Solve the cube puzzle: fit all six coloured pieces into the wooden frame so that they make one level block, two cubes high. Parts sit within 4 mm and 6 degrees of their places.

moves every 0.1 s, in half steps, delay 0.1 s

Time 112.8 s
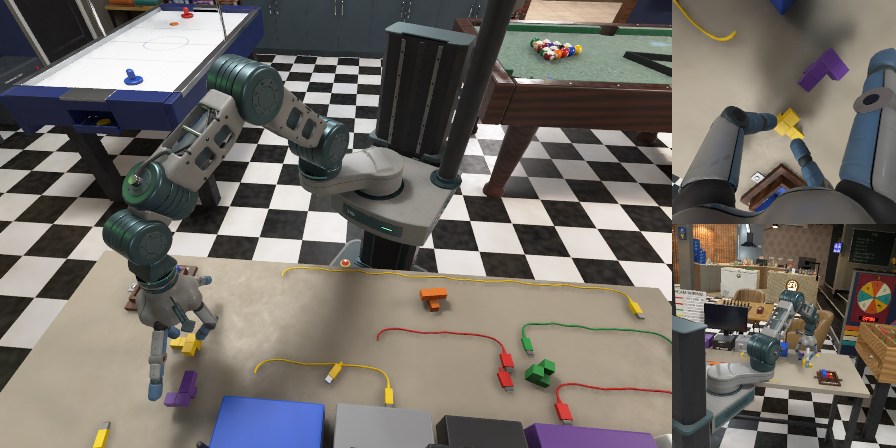C547 R427658324500599490400500505032t500474657i624500638m500526658r376500638e463560384

R499522503
R500522500
R500518500
R500510500
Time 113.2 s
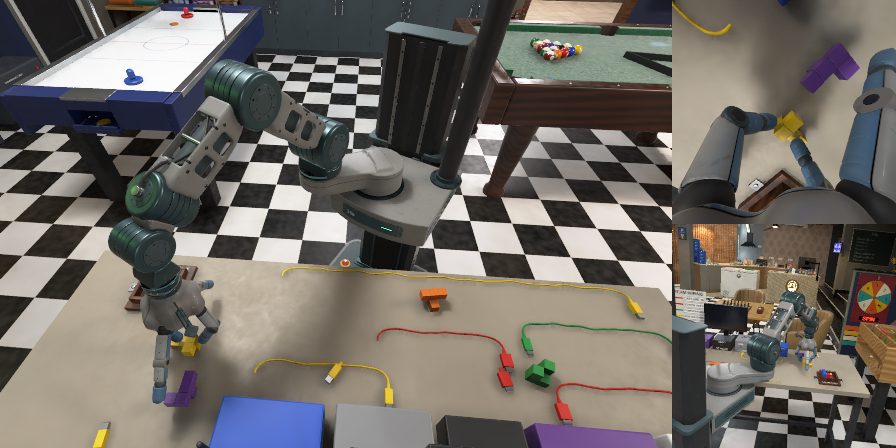C547 R427663324500599490400500505032t500474657i624500638m500526658r376500638e462562382

hold
hold
R500500500t500504501m500494500
hold
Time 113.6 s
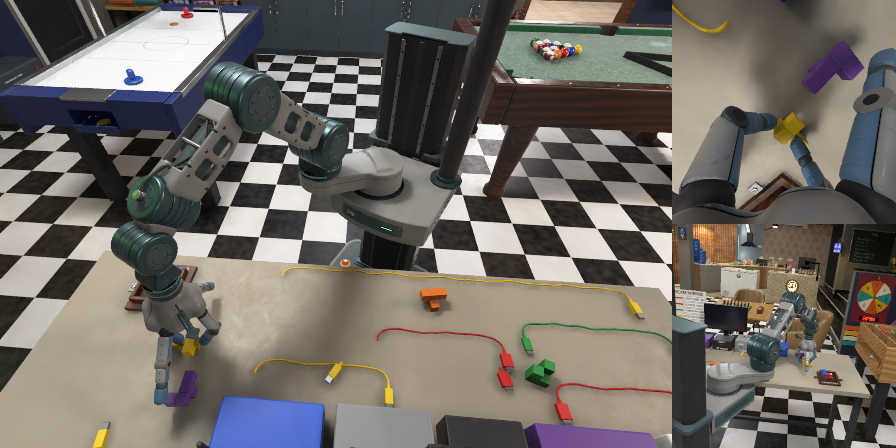C547 R427664324500599490400500505032t500474657i624500638m500526658r376500638e462563382

Rt500504500
Rt500506500m500494500
Rt500506500m500494500
Rt500505500m500494500
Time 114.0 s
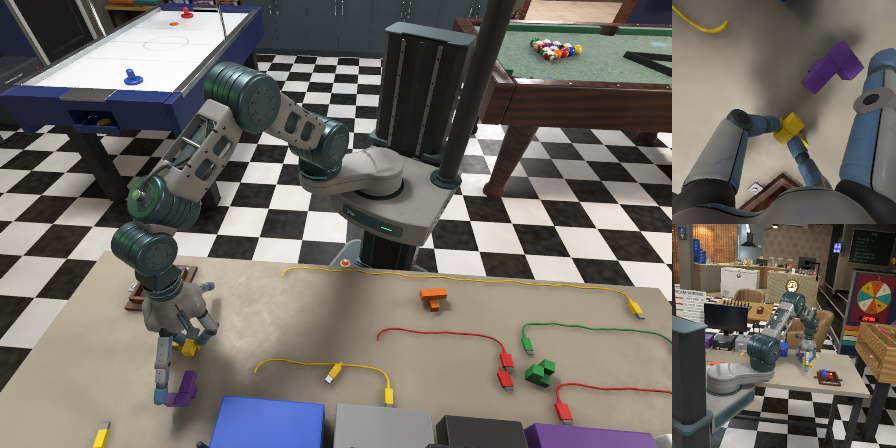C547 R427664324500599490400500505019t500480658i624500638m500519658r376500638e462563382

Rt500501499m500498499
Rt500504497i497500502m500494496r503500503
R500498500i494500505r507500506
R500484500t500505498i493500506m500493497
R496466505500496500500i494500505r506500505
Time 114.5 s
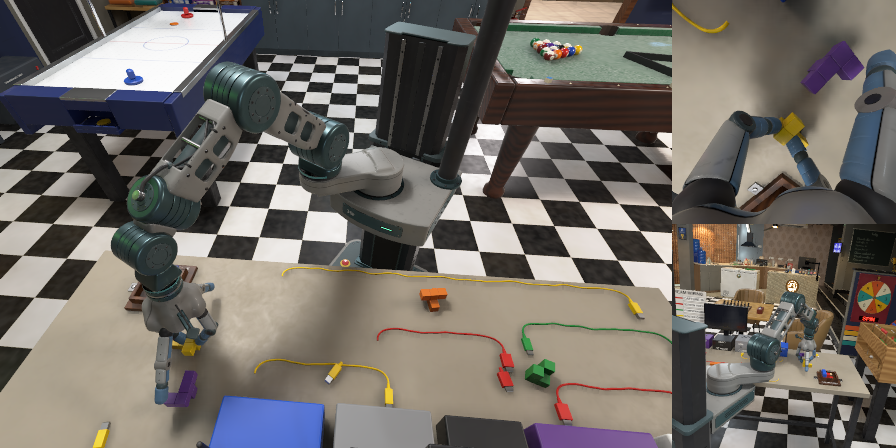C547 R427664324500599490400500505015t500482657i621500640m500517657r378500640e462563382

R482456521500478500500t500504499i494500505r507500505
R464452539500460500500i493500505r507500505e484492542
R444454561500438500500e470500554
R432458577500422500500i496500503r505500503
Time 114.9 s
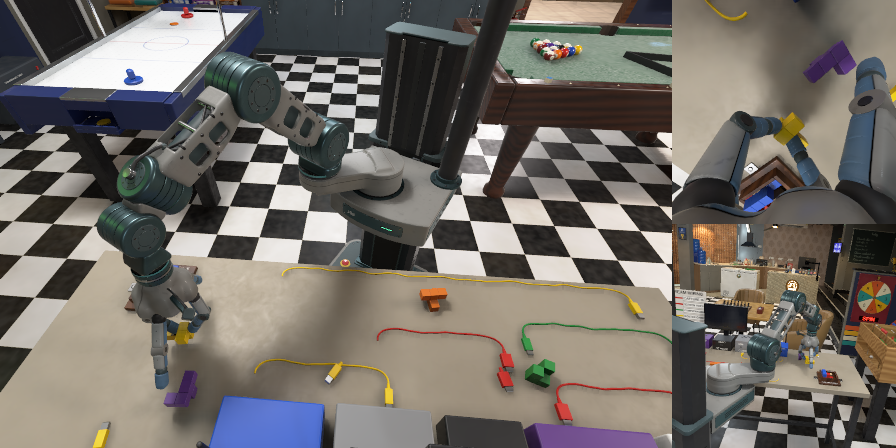C547 R423656328501599490401500490015t500483657i614500646m500517658r386500646e461560387

R425462585500414500500
R423464586502410499500
R422478587502410499500
R423494586502412499500
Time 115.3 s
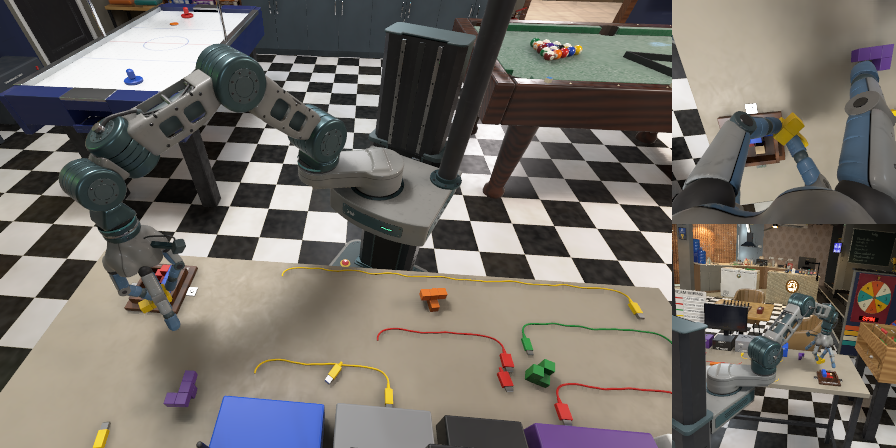C547 R407647346507599492425500433015t500483658i611500649m500517658r391500649e453562399

R429506580500418500500
R439512569500428500500
R456522550501448502500
R473530530501466502500e481534515
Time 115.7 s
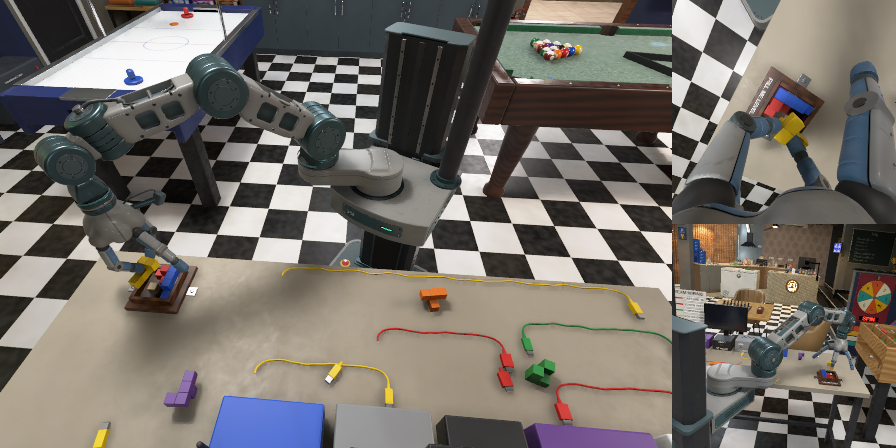C547 R392647363510599497477500403015t500483658i610500649m500517658r391500649e443569405

R488532511501484502500
R495532503
R501520497
hold
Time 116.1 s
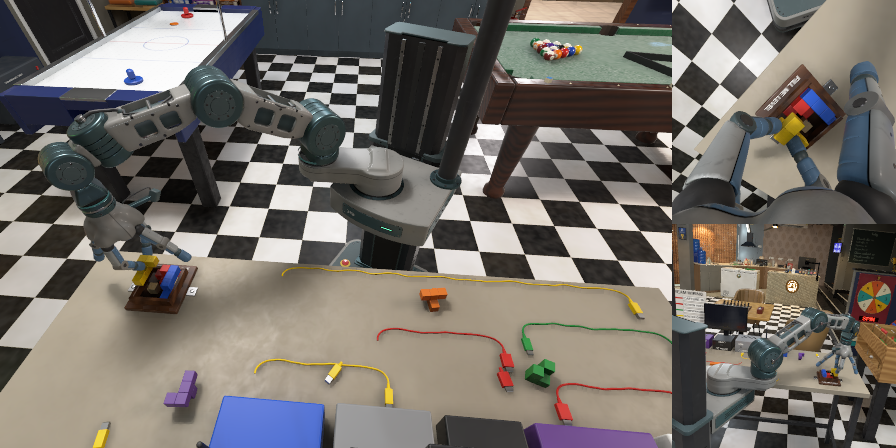C547 R388654367510599499492500400015t500483658i610500649m500517658r391500649e440574407

R501500502500500500500
R500500500
hold
hold
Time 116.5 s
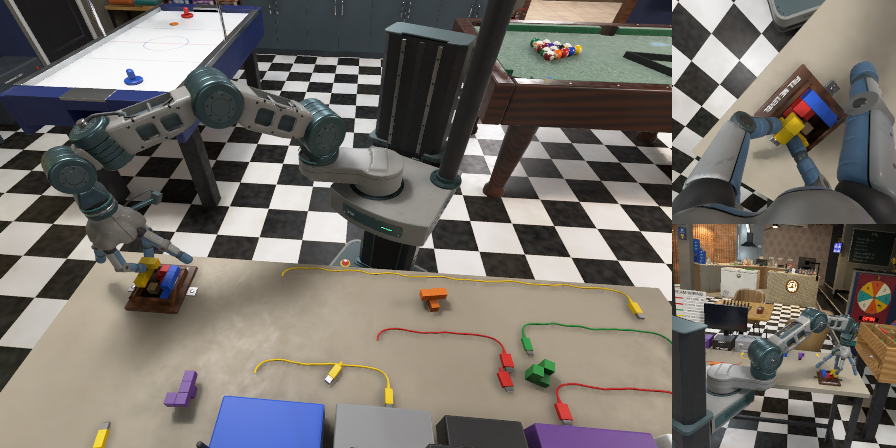C547 R389655367510599499492500400015t500483658i610500649m500517658r391500649e440575407

hold
R502502499
R502506499
R500510500497500499500
R500510500
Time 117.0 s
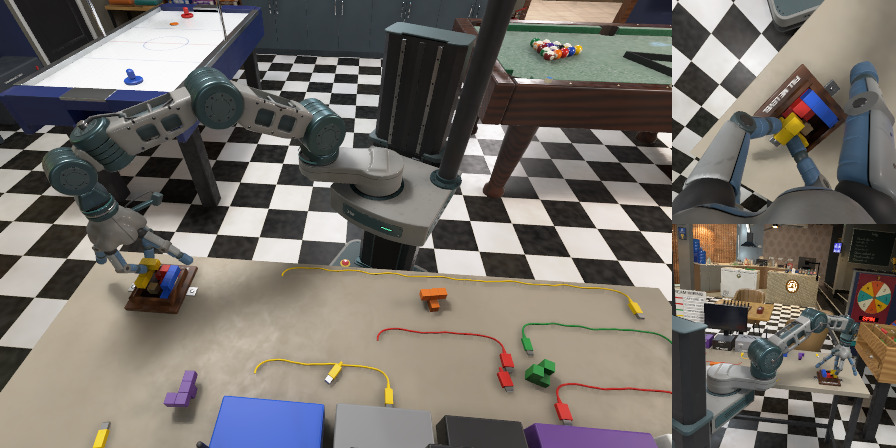C547 R389656367510599499492500400015t500483658i610500649m500517658r391500649e440575407

R500508500500500500500
R500504500
hold
hold
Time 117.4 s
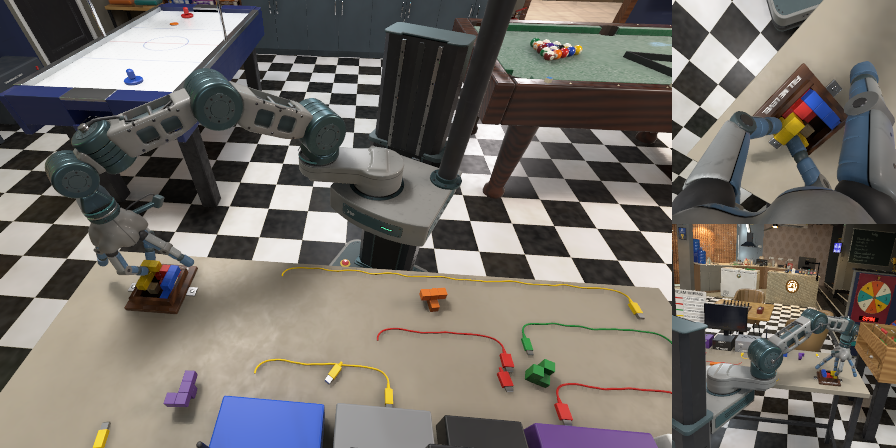C547 R389657367511599499492500400015t500483658i610500649m500517658r391500649e439576407

hold
R500508500
R501516502
R501520502
